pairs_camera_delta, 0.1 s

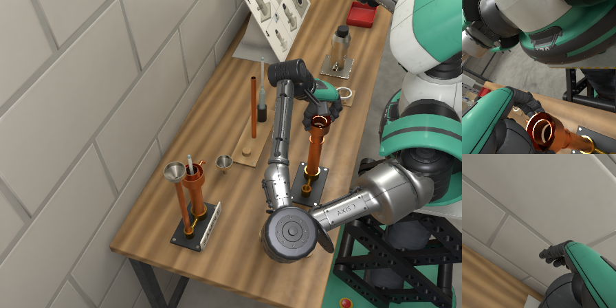R 43 -452 1218, 5 65 76, -94 -23 26, 96, tips 15 -12 123, 21 106 124, 4 106 125, -13 107 122, -28 104 102. L 216 -81 1081, 2 60 80, -86 42 -29, 50, tips 15 -13 125, 24 -78 126, 7 -78 126, -10 -43 56, -22 -42 51. Camera 1009, -5 -65 -76

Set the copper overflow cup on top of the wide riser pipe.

R: position x=+0 y=+0 z=+0 | L: position x=+0 y=+3 z=+3 rotation rx=-0.2 ry=+0.2 rz=-0.2 grip=-15 thumb thumb_x=+0 thumb_y=-12 thumb_z=-1 index index_x=-1 index_y=+6 index_z=+0 middle middle_x=+0 middle_y=+7 middle_z=-1 ring ring_x=+0 ring_y=+0 ring_z=+0 little little_x=+0 little_y=+0 little_z=+0
